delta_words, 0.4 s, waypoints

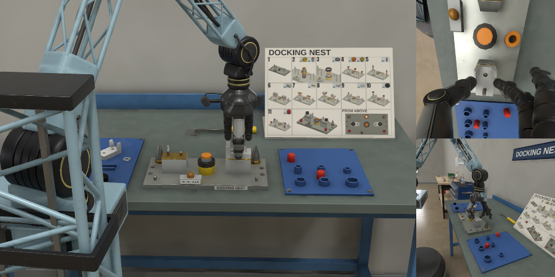R 76 667 1466, 0 100 -3, 5 3 100, 33, tips 0 -30 175, 30 97 176, 0 26 177, -30 94 176. Base. Camera 750, 0 40 92, 100 1 0

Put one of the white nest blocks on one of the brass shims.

R down 2 tipaway 0 open 4t500497500i500500500m500503500 B500500500
